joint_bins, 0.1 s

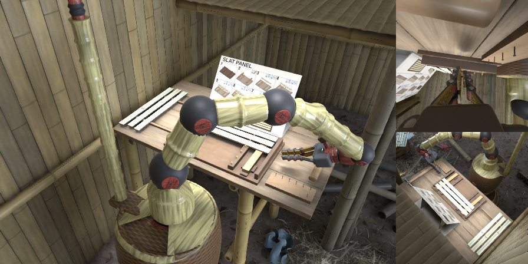R joints 48 27 52 51 36 105 20, 472 -258 852, -4 90 -44, -98 -12 -15, 2. Torso joints 75. Base. Camera -522 -485 1713, 66 44 -61, 54 -84 -2

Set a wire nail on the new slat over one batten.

126 121 130 130 123 121 120 0 128 128 128 128
